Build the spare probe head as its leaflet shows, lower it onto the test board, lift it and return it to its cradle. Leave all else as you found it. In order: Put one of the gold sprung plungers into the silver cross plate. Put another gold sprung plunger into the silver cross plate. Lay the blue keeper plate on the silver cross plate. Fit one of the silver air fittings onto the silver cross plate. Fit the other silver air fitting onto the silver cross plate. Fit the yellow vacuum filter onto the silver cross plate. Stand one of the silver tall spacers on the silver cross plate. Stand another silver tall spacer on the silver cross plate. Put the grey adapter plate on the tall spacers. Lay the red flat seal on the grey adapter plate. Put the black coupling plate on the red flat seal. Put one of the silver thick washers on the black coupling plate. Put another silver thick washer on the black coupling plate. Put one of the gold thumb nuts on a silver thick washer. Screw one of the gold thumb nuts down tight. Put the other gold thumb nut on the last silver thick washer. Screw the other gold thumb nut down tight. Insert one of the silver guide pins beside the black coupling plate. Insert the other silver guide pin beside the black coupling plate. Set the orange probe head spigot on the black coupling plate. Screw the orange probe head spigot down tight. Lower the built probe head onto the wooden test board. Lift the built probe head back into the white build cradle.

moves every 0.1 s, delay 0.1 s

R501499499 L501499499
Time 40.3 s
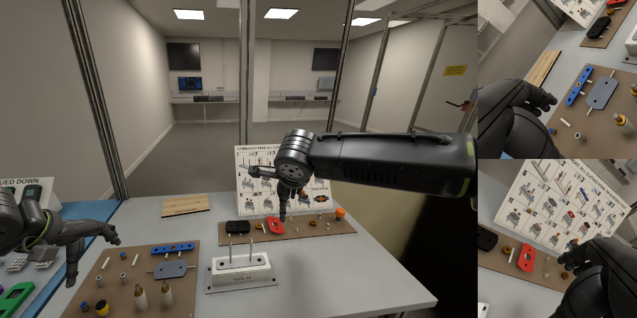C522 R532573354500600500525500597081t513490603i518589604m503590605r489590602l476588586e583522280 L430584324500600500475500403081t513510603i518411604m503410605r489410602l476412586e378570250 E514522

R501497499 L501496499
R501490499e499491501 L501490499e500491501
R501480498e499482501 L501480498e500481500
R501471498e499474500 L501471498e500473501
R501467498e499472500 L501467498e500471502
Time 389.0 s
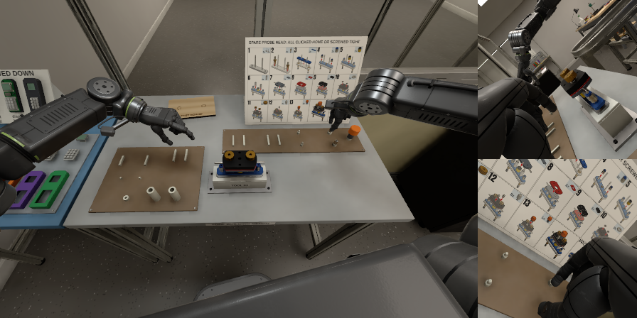C554 R577603360500600500516500599012t513522605i513556605m505537563r492534556l483533550e623544282 L462601343542590494410543512046t512501603i513421603m505464562r492467555l482468550e400564281 E487553

R543536515501488500500e504515492
R530535511501489500500e501511498 Le502501501
R519533507501491500500
R509527503501493500500
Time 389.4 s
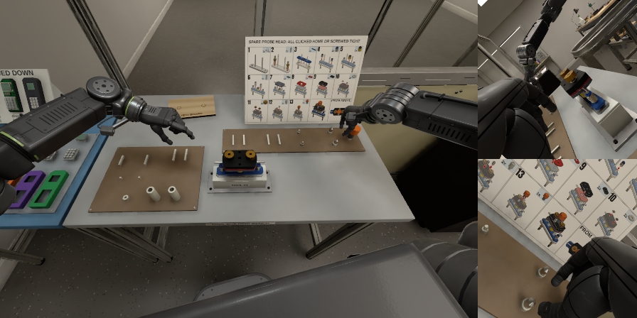C554 R590614365500600500503500600012t513522605i513556605m505537563r492534556l483533550e625551277 L462601343542590494410543512046t512501603i513421603m505464562r492467555l482468550e400564281 E487553

R503519501
R500511500
hold
hold
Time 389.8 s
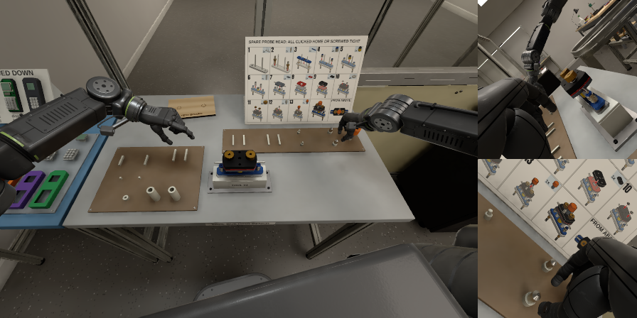C554 R592621366500600500498500600012t513522605i513556605m505537563r492534556l483533550e625552278 L463601343542590494410543512046t512501603i513421603m505464562r492467555l482468550e400564281 E487553

hold
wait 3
R498498498
hold
hold
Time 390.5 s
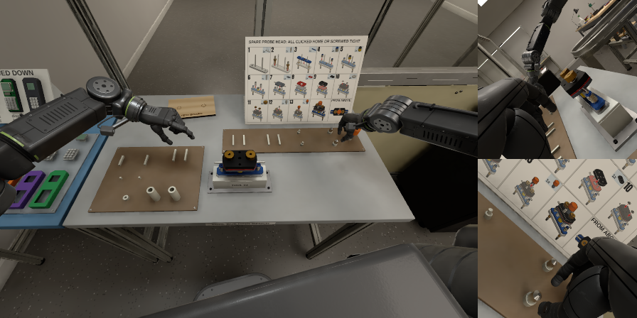C554 R592621366500600500498500600012t513522605i513556605m505537563r492534556l483533550e625552278 L463601343542590494410543512046t512501603i513421603m505464562r492467555l482468550e400564281 E487553

hold
hold
R498504500
R497509501499500499500
R497513501
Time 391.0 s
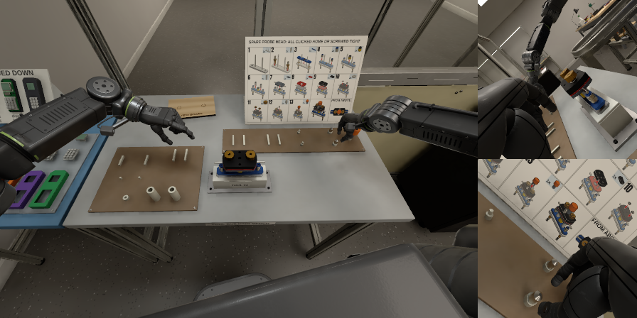C554 R592622366500600501498499600012t513522605i513556605m505537563r492534556l483533550e625552279 L463601343542590494410543512046t512501603i513421603m505464562r492467555l482468550e400564281 E487553

R497515500
R499513500
R500511499e498505505 Le502500501
hold
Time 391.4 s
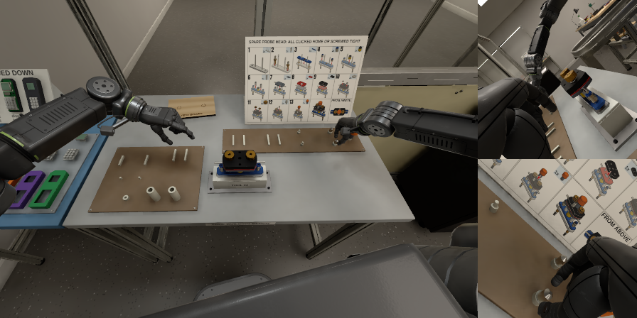C554 R591627366501600499498501600012t513522605i513556605m505537563r492534556l483533550e624552281 L463601343542590494410543512046t512501603i513421603m505464562r492467555l482468550e400564281 E487553

R499503498
hold
hold
hold
